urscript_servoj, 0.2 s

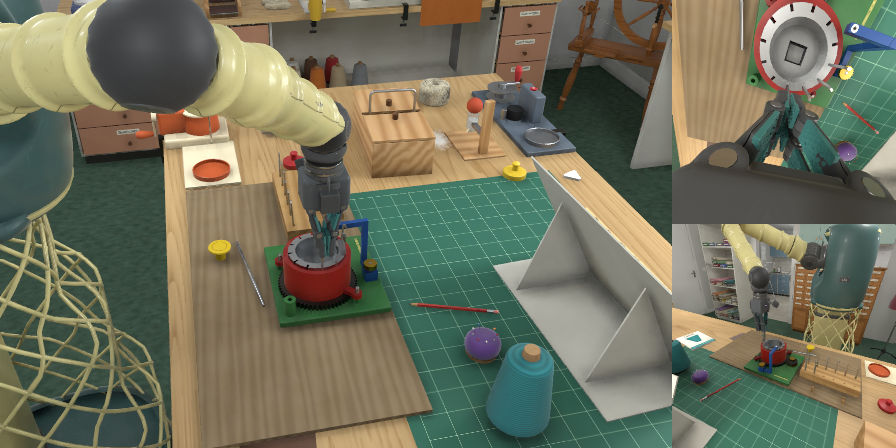R joints 135 59 22 124 -86 -56 150, 569 -375 185, -1 0 -100, 99 -16 -1, 2. Torso joints 846. Base. Camera 218 -1276 919, 31 75 -58, 92 -38 0
servoj([2.3518, 1.0313, 0.3789, 2.1715, -1.5040, -0.9752, 2.6199])
rq_move(251)
set_torso([0.846])
set_base([0.000, 0.000, 0.0000])

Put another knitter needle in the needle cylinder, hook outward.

servoj([2.3296, 1.0228, 0.3757, 2.1675, -1.5209, -0.9519, 2.6312])
rq_move(255)
set_base([0.000, 0.000, 0.0002])
